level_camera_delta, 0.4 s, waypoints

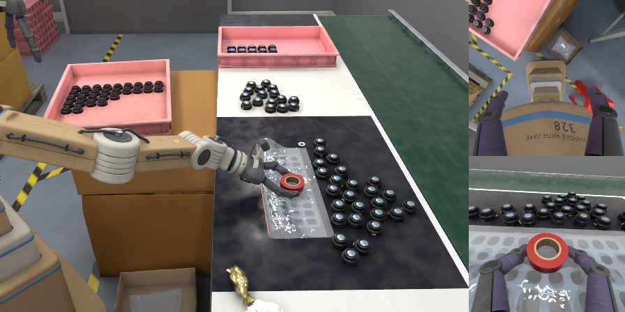R 150 694 877, 89 45 4, 4 0 -100, 54, tips 0 -35 146, 0 35 146. L -543 400 1065, 0 100 -1, 72 -1 -70, 126, tips 0 75 146, 0 -74 147. Camera 1457, 0 57 82, 100 0 0

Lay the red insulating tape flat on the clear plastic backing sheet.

R516498500500500501484t500515497i500477495 L499501500501500500500
